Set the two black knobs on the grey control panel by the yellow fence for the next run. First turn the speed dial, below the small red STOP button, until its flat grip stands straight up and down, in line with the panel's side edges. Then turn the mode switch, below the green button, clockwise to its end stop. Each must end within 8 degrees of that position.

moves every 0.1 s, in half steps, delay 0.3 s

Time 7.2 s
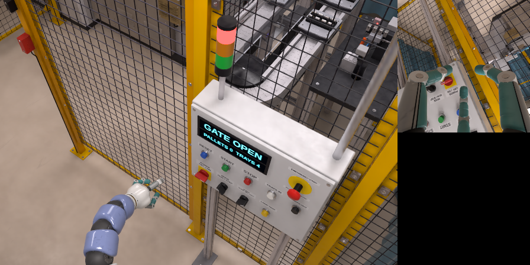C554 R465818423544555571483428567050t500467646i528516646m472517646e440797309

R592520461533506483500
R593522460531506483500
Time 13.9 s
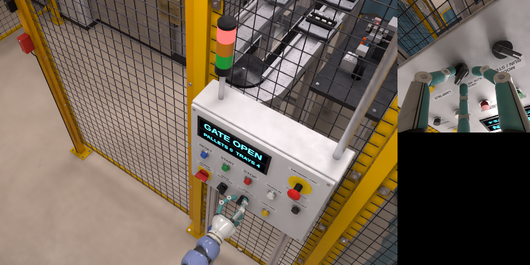C554 R541822409559500581459413529037t500474646i523513647m477513647e455819302

Rt500505500i495497500m505497500
Rt500505500i495497500m505497500
Rt500505500i495497500m505497500
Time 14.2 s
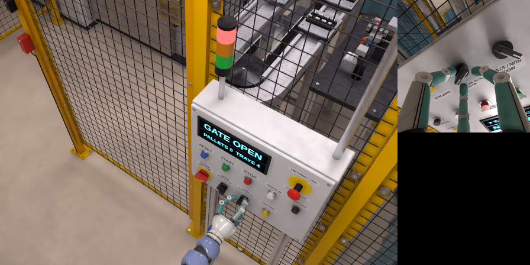C554 R541822409559500581459413529029t500477646i520511647m480511647e455819302

Rt500505500i495497499m505497499
Rt500499500i495497500m505497500
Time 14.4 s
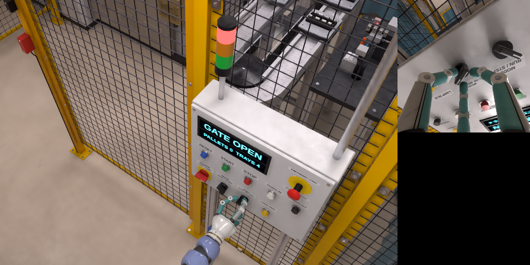C554 R541822409559500581459413529025t500479646i518510647m482510647e455819302

Ri495497500m505497500
Rm505497500
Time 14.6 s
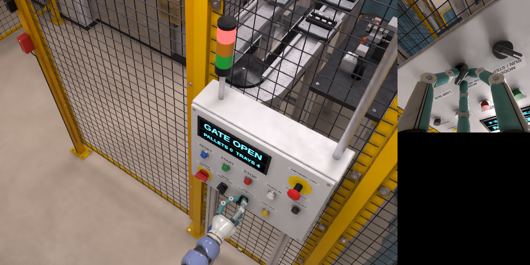C554 R541823409559500581460413529019t500481647i515509647m485508647e455819302

Ri495497500m505497500
Ri495497500m505497500
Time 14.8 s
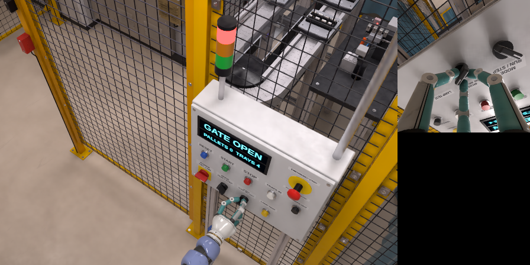C554 R541823409559500581460413529015t500481647i512507647m488507647e455819302

Ri495497499m505497499
Rt500506498i494496496m507496496
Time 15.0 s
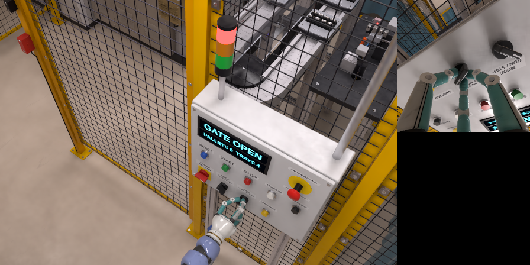C554 R541822409559500581459413529012t500480647i510506647m491506647e455819302

Rt500512495i487492491m514491490
Rt500518491i481488484m520487483
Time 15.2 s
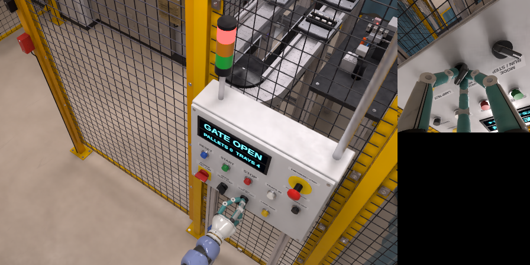C554 R541822409559500581459413529010t500480647i508505648m492505648e455819302

Ri481488485
Rt500517492i480488485m520487485
Rm520488485
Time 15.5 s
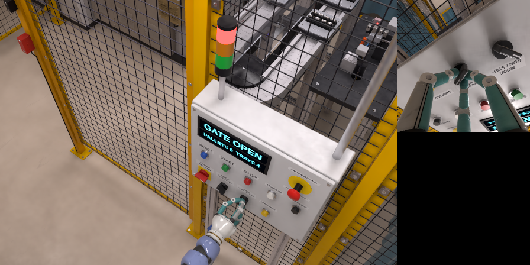C554 R541822409559500581459413529006t500481646i507504647m494504647e455819302

hold
hold
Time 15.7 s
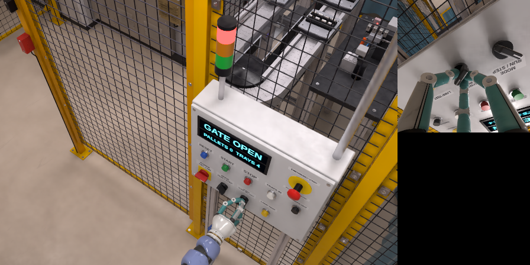C554 R541822409559500581459413529005t500483646i506504646m495504646e456819302

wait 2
R497498498498500499500
R497498498496500495500
R497498498493500491500
R497498498491500488500
R497498498488500481500
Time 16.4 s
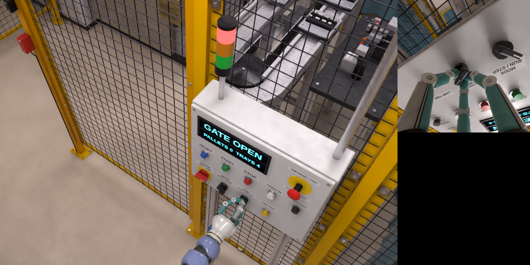C554 R541822409559500581459414530005t500483646i506504646m495504646e456819302

R496498500485500477500
R496498500481500473500
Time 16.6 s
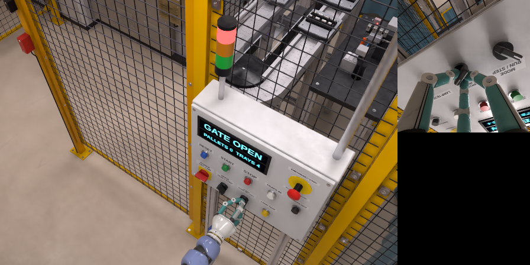C554 R541822409559500581457415531005t500483646i506504646m495504646e456818302

R496498500478500471500
R496498500475500467500
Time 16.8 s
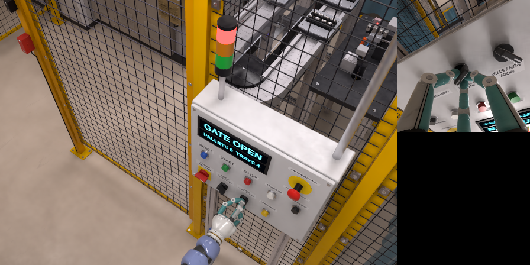C554 R541823409559500581452419535005t500483646i505504646m495504646e455819302

R497498498475500464500
R497498498474500461500
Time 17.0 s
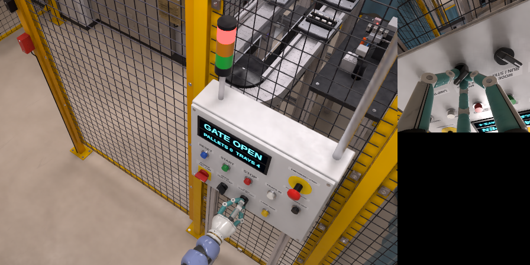C554 R541823409559500581448423538005t500482646i505505646m494503646e455819302

R497500498472500460500
R497498498472500460500
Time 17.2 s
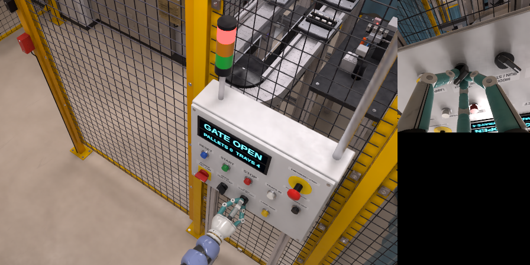C554 R541823409559500581442431543005t500483646i505505646m494504646e455819302

R497498498472500460500
R497498498472500460500
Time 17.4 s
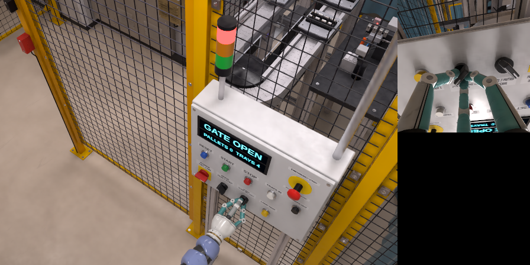C554 R541823409559500581435440547005t500483646i505505646m495504646e455820302

R498498499471500462500
R498498499473500463500
